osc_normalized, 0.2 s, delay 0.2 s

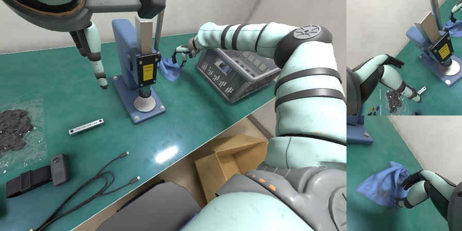R 652 -428 48, 0 0 -100, 97 25 0, 33, tips 13 17 104, 18 62 105, 4 62 105. L 465 -54 259, 0 0 -100, -100 0 0, 81, tips 13 10 103, 18 -89 104, 3 -90 105. Camera 235 -48 425, 36 -41 -84, -52 -83 19

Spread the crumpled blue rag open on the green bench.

[0.002, 0.001, -0.061, 0.000, 0.000, 0.000, 0.17, 0.000, 0.000, 0.000, 0.000, 0.000, 0.000, 0.000, 0.000, 0.000, 0.000, 0.000, 0.000, 0.000, 0.000, 0.000, -1.00, 0.000, 0.000, 0.000, 0.000, 0.000, 0.000, 0.000, 0.000, 0.000]
